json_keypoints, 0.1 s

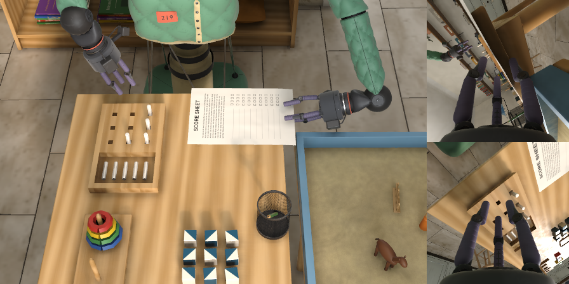R 524 -135 117, 0 34 -94, 0 94 34, 36. L 540 321 7, 0 -96 -27, 0 27 -96, 46. Camera 1702 172 1357, -62 -4 -79, -2 100 -3
{"right": {"points": [524.1, -176.2, 230.3, 524.5, -161.4, 108.0, 524.4, -109.2, 127.0]}, "left": {"points": [540.9, 436.9, 40.0, 540.2, 330.5, -24.6, 540.4, 312.4, 39.1]}}

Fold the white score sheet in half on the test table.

{"right": {"points": [524.1, -176.2, 230.1, 524.4, -161.3, 107.9, 524.4, -109.1, 126.9]}, "left": {"points": [540.6, 436.3, 35.1, 540.2, 325.9, -15.2, 540.3, 316.0, 19.7]}}
